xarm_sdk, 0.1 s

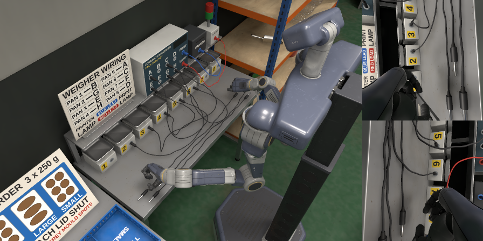R 436 -315 53, 44 -55 -71, 78 62 0, 13, tips 18 27 107, 18 67 108, 6 44 74, -10 40 66, -21 39 59. L 421 449 70, 44 55 -71, -78 62 0, 13, tips 18 -27 106, 17 -67 108, 6 -44 74, -10 -40 66, -22 -39 60. Base. Camera -145 917 1236, 42 -53 -74, -79 -62 -1
right.set_servo_cartesian([436.0, -314.6, 53.2, 179.8, 45.0, 128.1])
right.set_gripper_position(119)
right.move_thumb(17.8, 26.8, 106.6)
right.move_index(17.6, 66.7, 107.8)
right.move_middle(6.4, 43.9, 73.9)
right.move_ring(-9.8, 40.1, 65.9)
right.move_little(-21.2, 39.1, 59.5)
left.set_servo_cartesian([420.5, 449.1, 69.9, -179.8, 44.9, -128.2])
left.set_gripper_position(117)
left.move_thumb(17.6, -27.0, 106.2)
left.move_index(17.2, -66.6, 108.0)
left.move_middle(6.4, -43.9, 74.4)
left.move_ring(-9.9, -40.3, 66.2)
left.move_little(-21.5, -38.8, 60.1)
base.move(0.0, 0.0, 0.0)

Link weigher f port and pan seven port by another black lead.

right.set_servo_cartesian([437.8, -316.9, 37.8, 179.9, 45.0, 126.2])
right.set_gripper_position(116)
right.move_thumb(17.7, 26.7, 106.7)
right.move_middle(6.4, 43.9, 73.7)
right.move_ring(-9.9, 40.1, 65.0)
right.move_little(-21.0, 39.2, 59.6)
left.set_servo_cartesian([422.6, 466.2, 43.1, -179.8, 44.8, -125.7])
left.set_gripper_position(119)
left.move_thumb(17.5, -27.7, 106.2)
left.move_index(16.9, -66.6, 107.9)
left.move_middle(6.5, -43.8, 74.2)
left.move_little(-21.3, -38.8, 60.1)
